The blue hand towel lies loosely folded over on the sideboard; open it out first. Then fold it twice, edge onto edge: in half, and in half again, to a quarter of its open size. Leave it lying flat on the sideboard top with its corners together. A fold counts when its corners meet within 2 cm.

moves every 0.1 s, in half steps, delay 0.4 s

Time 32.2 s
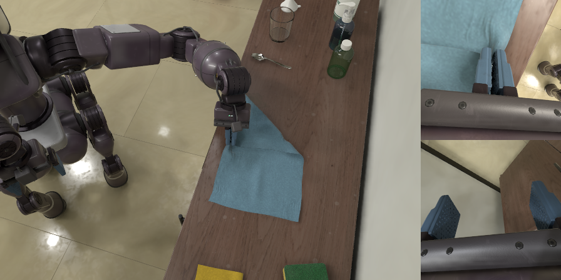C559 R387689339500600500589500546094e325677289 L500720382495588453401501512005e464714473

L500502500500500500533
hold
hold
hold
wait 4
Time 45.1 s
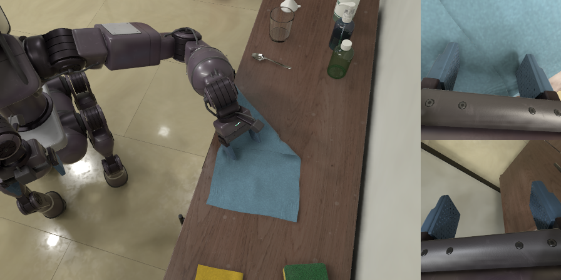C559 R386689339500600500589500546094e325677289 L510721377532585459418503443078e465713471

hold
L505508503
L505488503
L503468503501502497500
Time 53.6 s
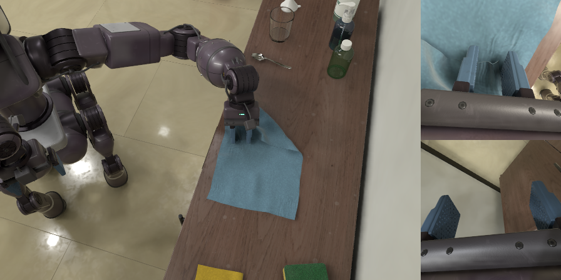C559 R387689339500600500589500546094e326677289 L507721383498588453400499502030e464712473

hold
L500500500501500502497
hold
L500500500500500500497
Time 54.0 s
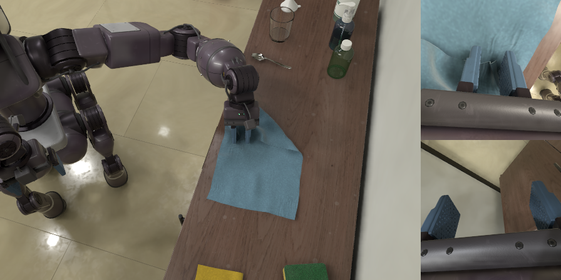C559 R387689339500600500589500546094e326677289 L507721383498588453400499502024e464712473

hold
L500502500498500501497
hold
L500500500500500500497
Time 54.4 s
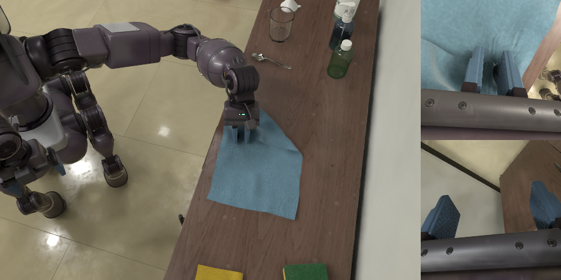C559 R387689339500600500589500546094e326677289 L507721383498588453400498502018e464712473

hold
L500500500500500500497
hold
L500502500500500500497
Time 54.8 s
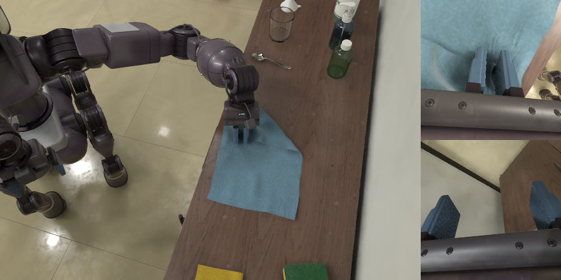C559 R387689339500600500589500546094e326677289 L507721383498588452400499502013e464712473

hold
L500500500500500500497
hold
hold
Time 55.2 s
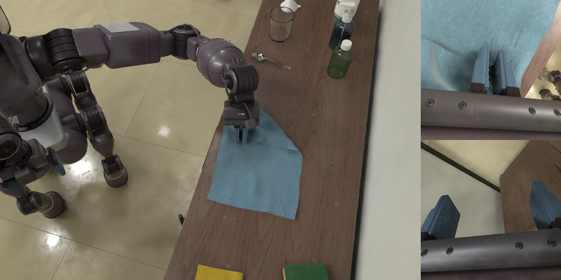C559 R387689339500600500589500546094e326677289 L507721384498588452400499502004e464712473

hold
L509486501
L518470505499500498507
L523460507501500496500
L521464508
L514478506
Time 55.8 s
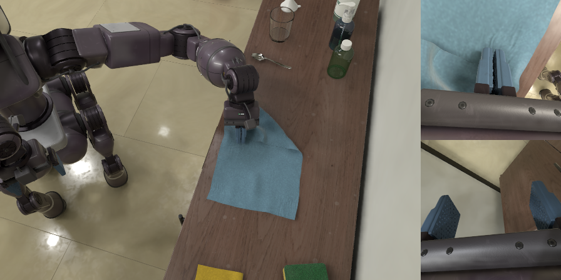C559 R387689339500600500589500546094e326677289 L507721384498588452400499502002e464712473

hold
hold
hold
hold
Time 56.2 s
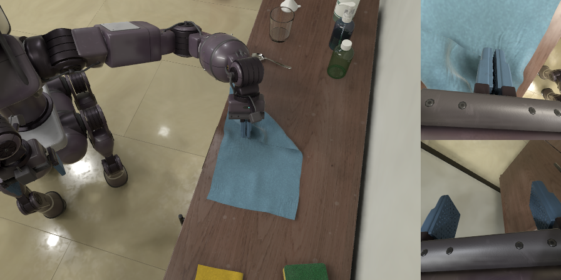C559 R387689339500600500589500546094e326677289 L511714385499588453400500502003e466707472

hold
L508490506497486503500e497510499
L516482512494472506500
L521478514492466507500
L521478514492464507500
L521478514492464507500
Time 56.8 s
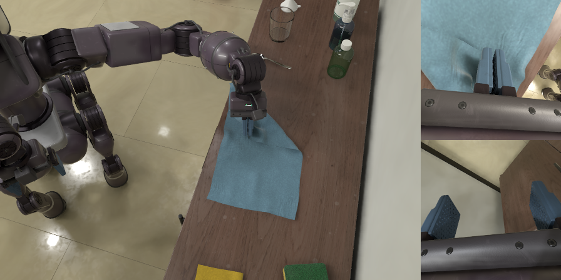C559 R387689339500600500589500546094e326677289 L512713386500588452400500499003e466708472

L522478516492464509500
L522478516492464509500
L522478516494464508500
L522476516494464506500
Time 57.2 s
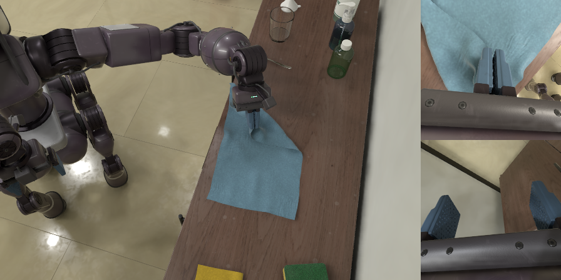C559 R387689339500600500589500546094e326677289 L516708389508585448404493474003e465709473

L519476515492464507500
L519478515492464507500
L522478516492466509500
L524478518492466509500
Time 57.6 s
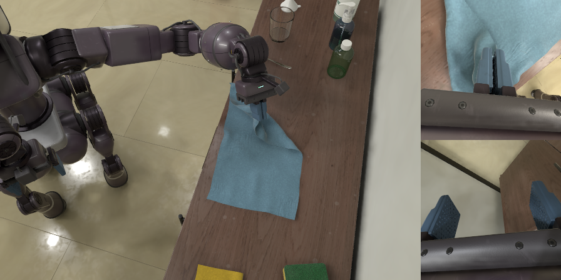C559 R387689339500600500589500546094e326677289 L520704392515583447412486454003e465709473

L525480520492464507500
L527484521491464505500e501504496
L530486524491464505500e499508496
L533488525489466505500
